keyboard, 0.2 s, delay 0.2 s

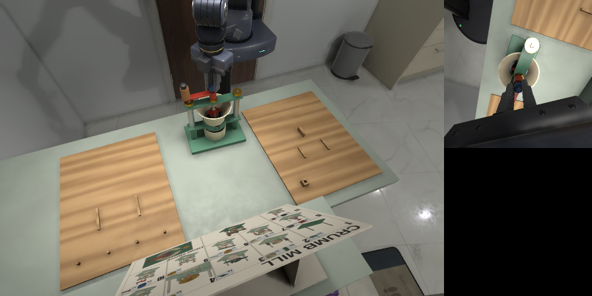R -26 496 582, 0 100 0, 81 0 -58, 17. Base. Camera 1582, 0 82 58, 100 0 0

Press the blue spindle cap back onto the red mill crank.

> a1 f1 x9
